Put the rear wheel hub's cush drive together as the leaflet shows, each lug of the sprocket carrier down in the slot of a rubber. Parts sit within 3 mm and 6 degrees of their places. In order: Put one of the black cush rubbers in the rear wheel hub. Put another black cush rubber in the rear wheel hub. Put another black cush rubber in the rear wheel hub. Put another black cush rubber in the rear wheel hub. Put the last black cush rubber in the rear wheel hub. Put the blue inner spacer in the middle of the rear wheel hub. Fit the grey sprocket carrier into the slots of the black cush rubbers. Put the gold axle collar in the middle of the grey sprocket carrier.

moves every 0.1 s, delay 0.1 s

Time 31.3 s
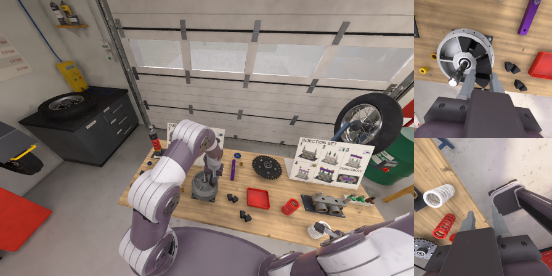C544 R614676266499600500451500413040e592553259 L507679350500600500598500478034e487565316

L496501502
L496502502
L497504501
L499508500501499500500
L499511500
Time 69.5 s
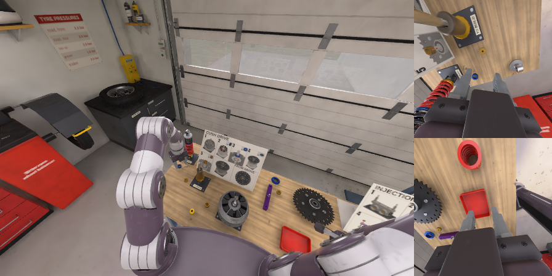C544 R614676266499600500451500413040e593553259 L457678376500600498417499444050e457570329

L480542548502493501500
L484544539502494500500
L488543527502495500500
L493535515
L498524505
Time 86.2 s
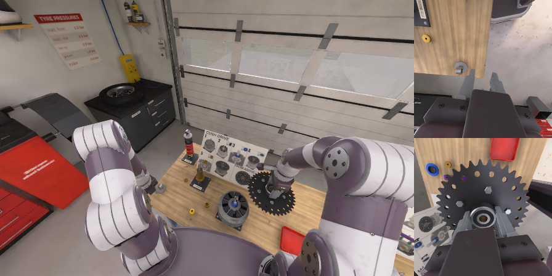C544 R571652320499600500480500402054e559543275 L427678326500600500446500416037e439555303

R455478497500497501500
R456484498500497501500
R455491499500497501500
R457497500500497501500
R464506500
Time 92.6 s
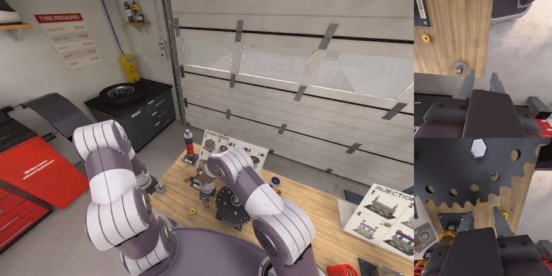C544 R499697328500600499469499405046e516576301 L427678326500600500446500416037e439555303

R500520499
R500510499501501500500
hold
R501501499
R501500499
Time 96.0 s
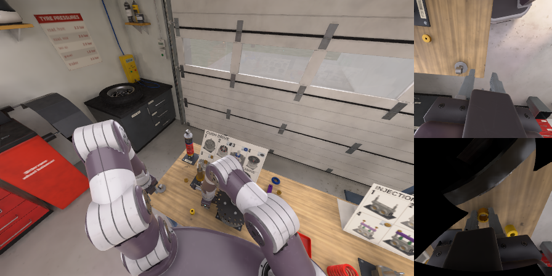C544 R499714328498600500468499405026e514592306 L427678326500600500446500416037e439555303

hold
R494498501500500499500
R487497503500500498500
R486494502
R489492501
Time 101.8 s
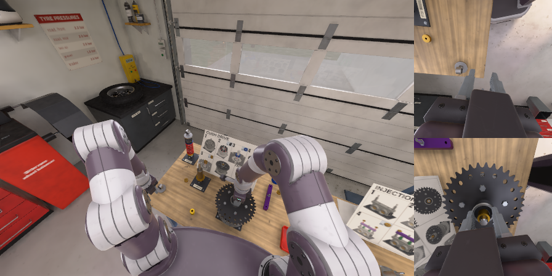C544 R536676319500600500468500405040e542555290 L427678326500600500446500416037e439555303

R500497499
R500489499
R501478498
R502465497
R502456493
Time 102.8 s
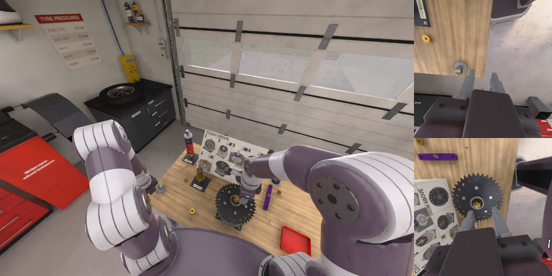C544 R538649311500600501468501405040e547540266 L427678326500600500446500416037e439555304

hold
hold
R501500500
hold
hold
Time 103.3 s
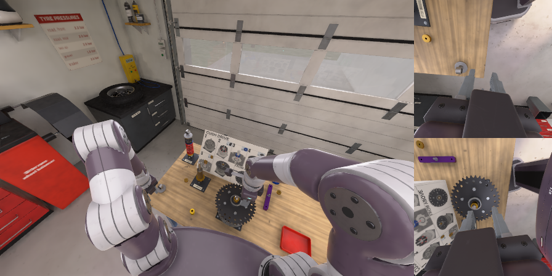C544 R538647308500600500468501405040e547538262 L427678326500600500446500416037e439555303

hold
hold
hold
hold
hold
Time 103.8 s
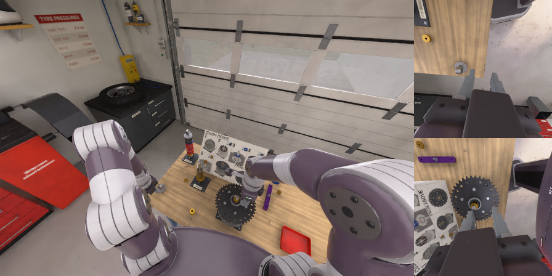C544 R538647308500600500468500405040e547538262 L427678326500600500446500416037e439555304

hold
hold
hold
hold
hold
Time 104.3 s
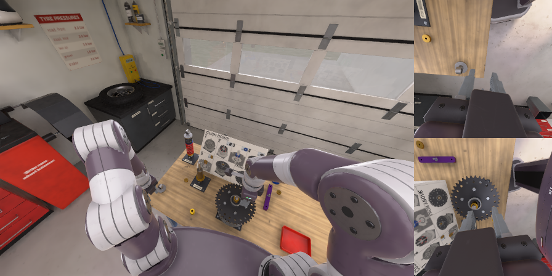C544 R538647308500600500468500405040e547538262 L427678326500600500446500416037e439555304

done
